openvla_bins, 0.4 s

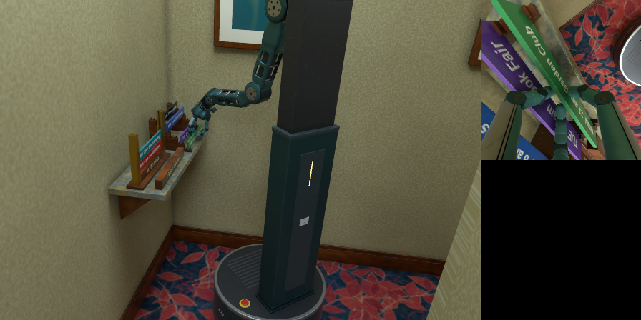R -228 -138 1930, -35 83 44, 33 55 -77, 27, tips 0 -22 153, 19 11 152, -19 11 152. Base. Camera 1529, 5 -91 -42

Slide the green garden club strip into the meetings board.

128 129 129 128 128 128 37 128 132 128 126 126 128 131 127 127 128 128 128
